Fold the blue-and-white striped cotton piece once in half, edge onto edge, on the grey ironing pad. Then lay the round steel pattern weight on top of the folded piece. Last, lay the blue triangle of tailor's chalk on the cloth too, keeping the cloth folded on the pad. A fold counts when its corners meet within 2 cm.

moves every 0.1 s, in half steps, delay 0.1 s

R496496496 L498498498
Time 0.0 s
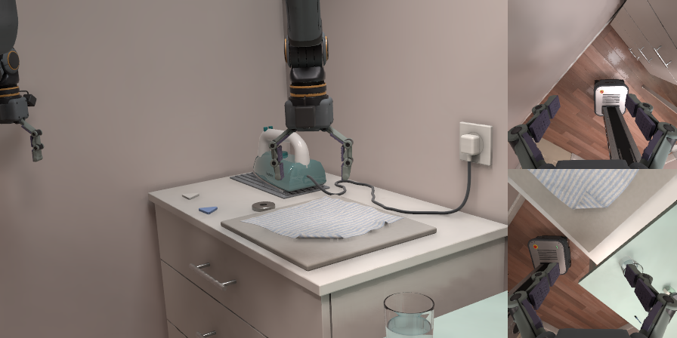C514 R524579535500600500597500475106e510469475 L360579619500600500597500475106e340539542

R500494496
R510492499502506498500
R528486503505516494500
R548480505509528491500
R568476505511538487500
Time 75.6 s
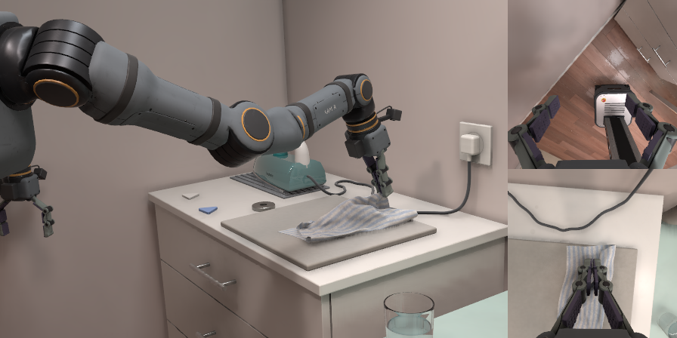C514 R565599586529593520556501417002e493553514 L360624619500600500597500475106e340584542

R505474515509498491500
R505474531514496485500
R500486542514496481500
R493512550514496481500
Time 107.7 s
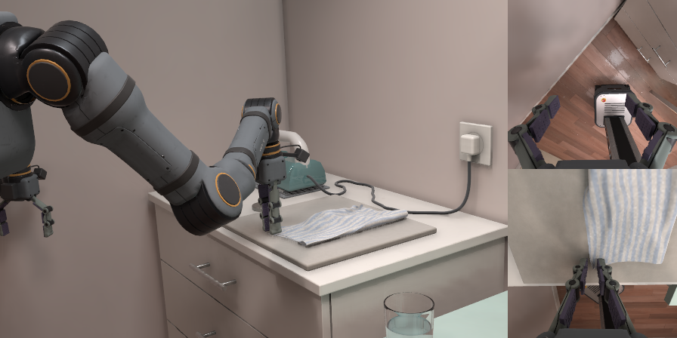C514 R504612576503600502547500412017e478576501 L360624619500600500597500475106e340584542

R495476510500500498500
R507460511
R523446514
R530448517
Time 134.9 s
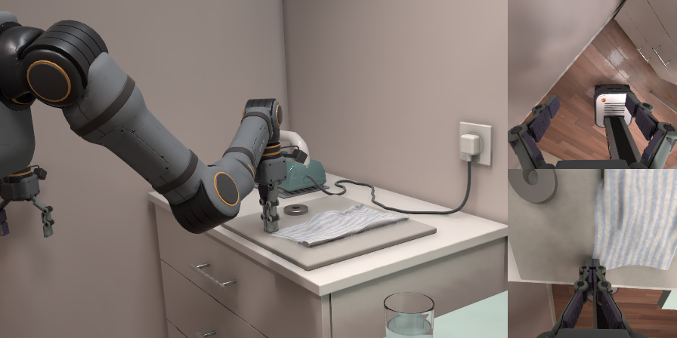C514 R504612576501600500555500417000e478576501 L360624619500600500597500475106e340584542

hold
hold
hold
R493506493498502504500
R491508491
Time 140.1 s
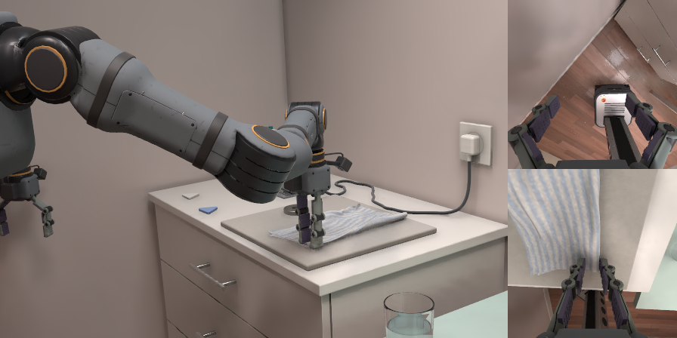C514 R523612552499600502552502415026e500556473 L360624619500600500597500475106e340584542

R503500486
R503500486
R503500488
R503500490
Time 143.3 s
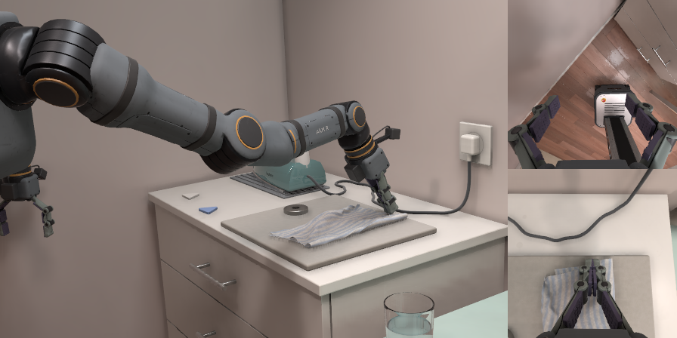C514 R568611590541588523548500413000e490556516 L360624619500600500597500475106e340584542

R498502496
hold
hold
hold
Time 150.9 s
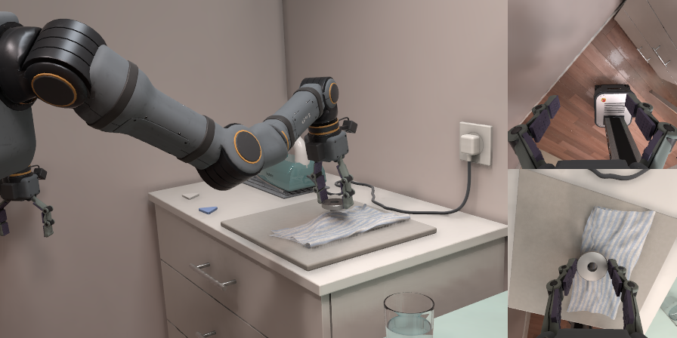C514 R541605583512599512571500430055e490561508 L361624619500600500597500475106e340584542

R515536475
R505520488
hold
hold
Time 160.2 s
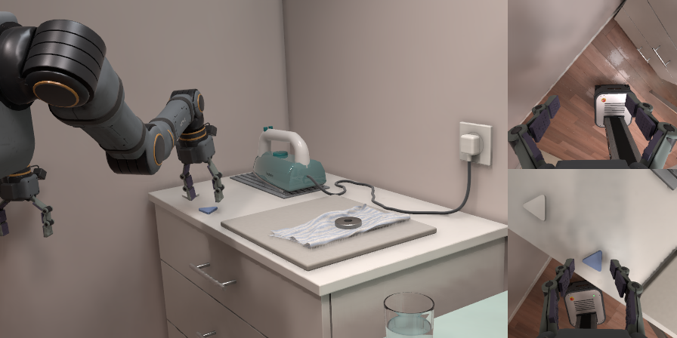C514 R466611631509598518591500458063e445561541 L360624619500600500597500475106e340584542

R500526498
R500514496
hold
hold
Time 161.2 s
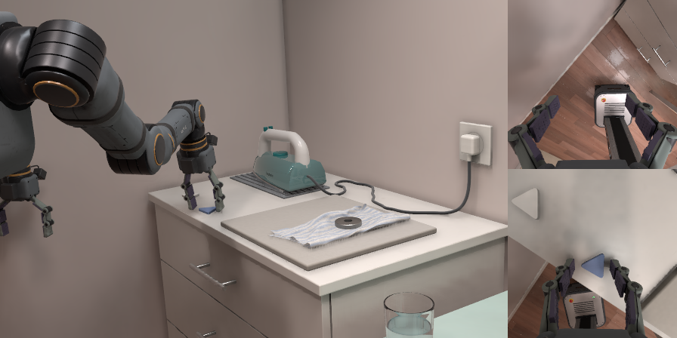C514 R466615632508598519591500459055e445561541 L360624619500600500597500475106e340584542

hold
hold
hold
hold
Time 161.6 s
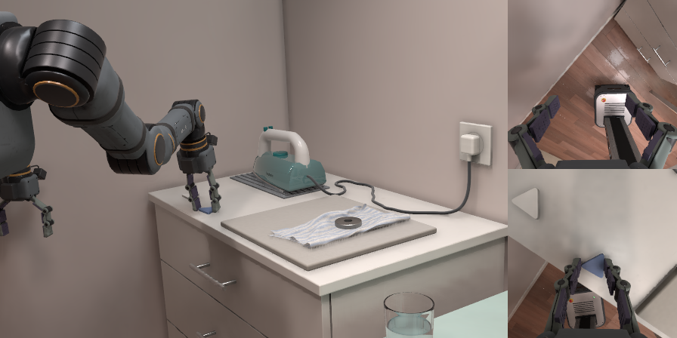C514 R466615632508598519591500459040e445561541 L360624619500600500597500475106e340584542

R505478490
R514460481
R532444461502502498500
R550442441
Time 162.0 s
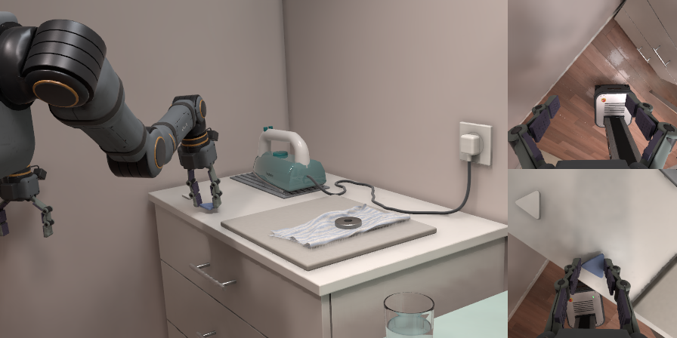C514 R468610629509598520591500459040e446564539 L360625619500600500597500475106e340584542

R573452417500496500500
R590468401498490500500
R599484391498488500500
R600490387498490500500
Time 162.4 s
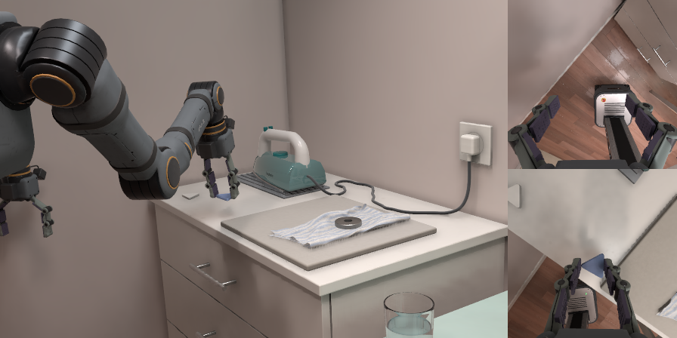C514 R481603616509597521592500462040e452571531 L360624619500600500597500475106e340584542

R600492385498490502500
R600494385498490502500
R602494388498490500500
R602494388498490500500
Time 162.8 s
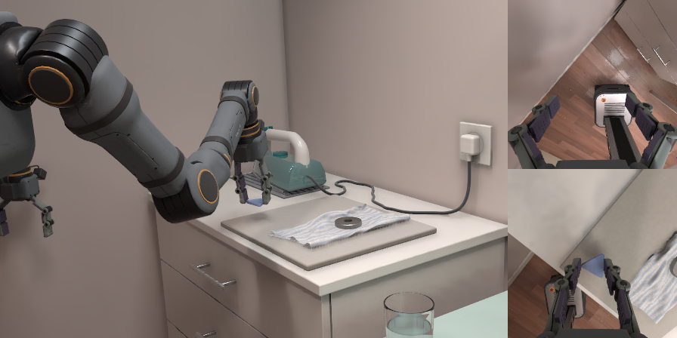C514 R501602594507598521595500468040e474575509 L360624619500600500597500475106e340584542

R600498387498490500500
R596506389498490502500
R582522404500492500500
R566536422
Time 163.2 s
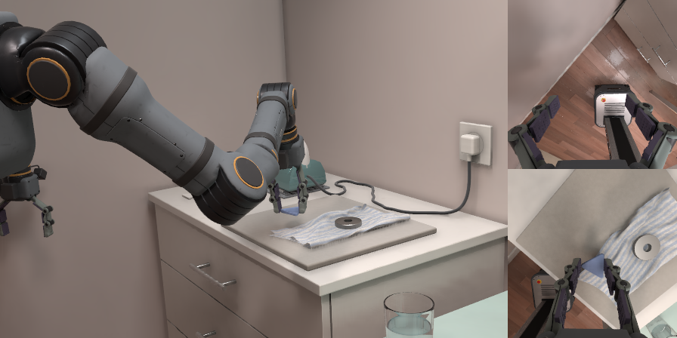C514 R517603577506598521596500473040e489569492 L360624619500600500597500475106e340584542

R543542448
R525538470
R509522487
hold
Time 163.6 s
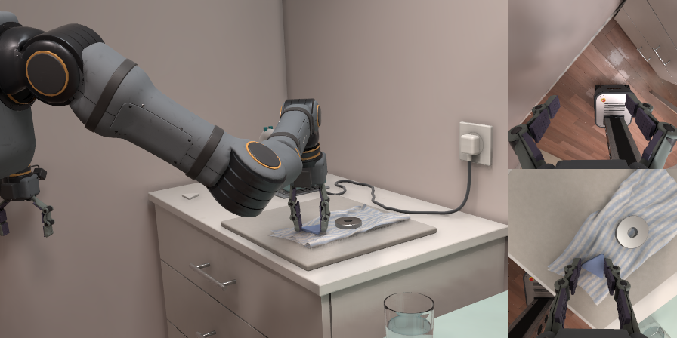C514 R525611568505598521597500474040e496563479 L360624619500600500597500475106e340584542

R498498496500500500500
hold
hold
R498498498500500500513
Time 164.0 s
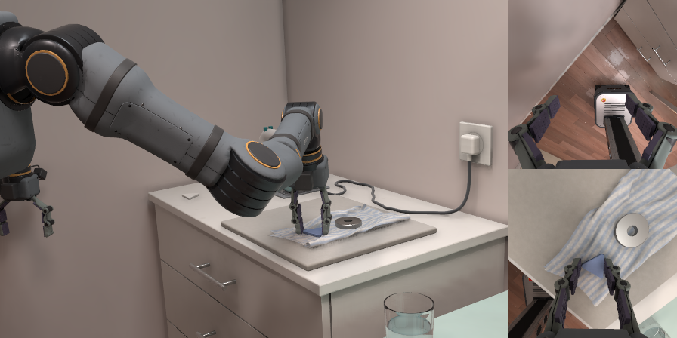C514 R525611568505598521597500474040e496562479 L360624619500600500597500475106e340584542

hold
hold
hold
hold
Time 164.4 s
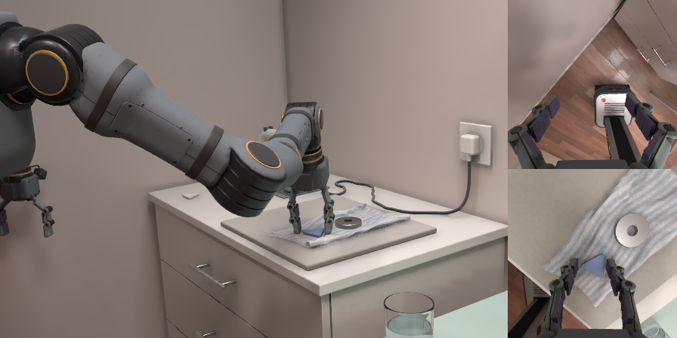C514 R525611568505598521597500474053e496562479 L360624619500600500597500475106e340584542

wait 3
R496494498
R496478500
R492458499
R482432502
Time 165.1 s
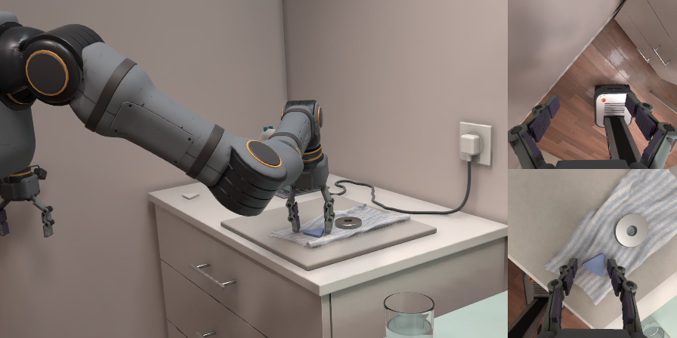C514 R525608568505598521597500474053e497561479 L360624619500600500597500475106e340584542

R467414507
R446404513
R430402515
R422402518
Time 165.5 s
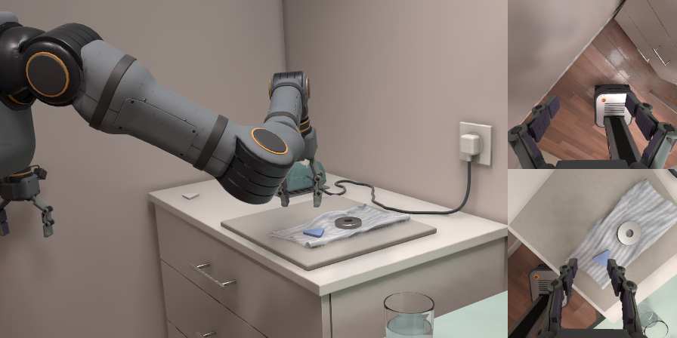C514 R517593570506598521597500474053e499558481 L360624619500600500597500475106e340584542

R422406518
R434420515
R449438511
R467462505
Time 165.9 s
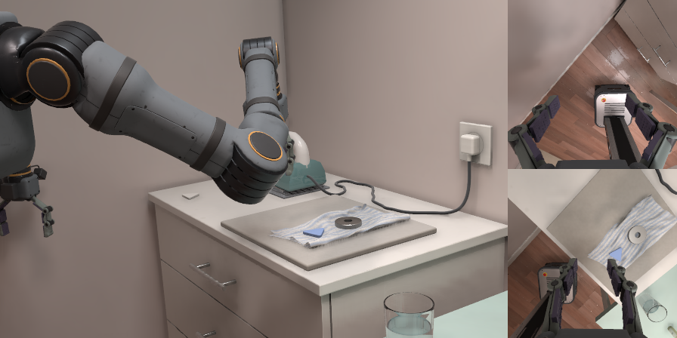C514 R506579573506598521597500474053e497560487 L360624619500600500597500475106e340584542

hold
hold
hold
hold
hold
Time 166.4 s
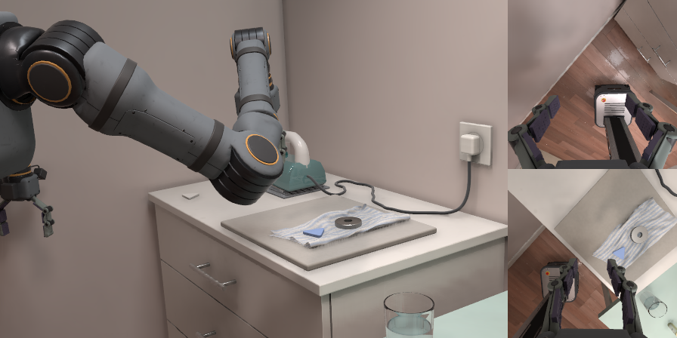C514 R503576574505598521597500474053e496562492 L360624619500600500597500475106e340584542

R496498500
hold
R496496500
hold
hold
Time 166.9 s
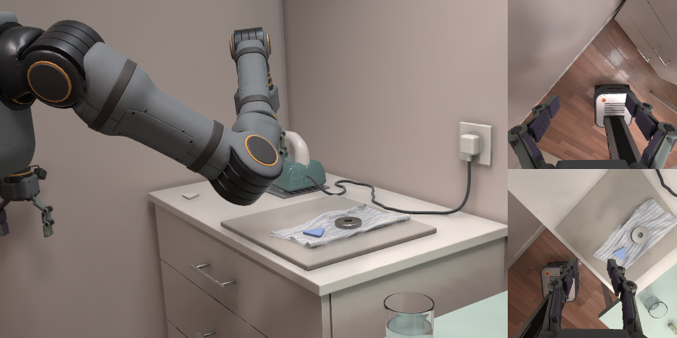C514 R503576574505598521597500474053e495562492 L360624619500600500597500475106e340584542

hold
hold
hold
hold
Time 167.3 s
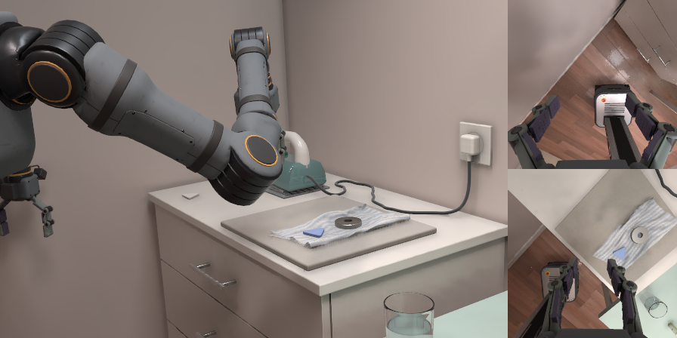C514 R503576574505598521597500474053e495562492 L360624619500600500597500475106e340584542

hold
hold
hold
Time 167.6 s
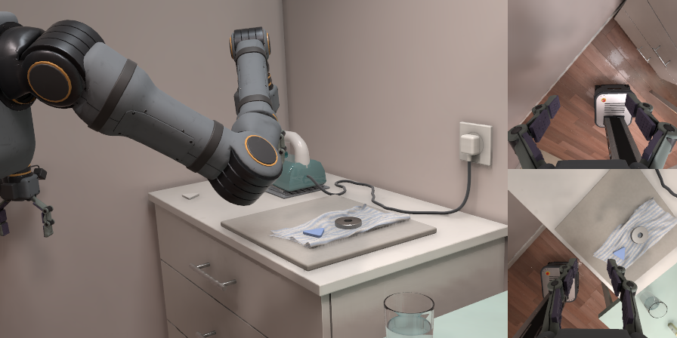C514 R503576574505598521597500474053e495562492 L360624619500600500597500475106e340584542

hold
R498498498
done
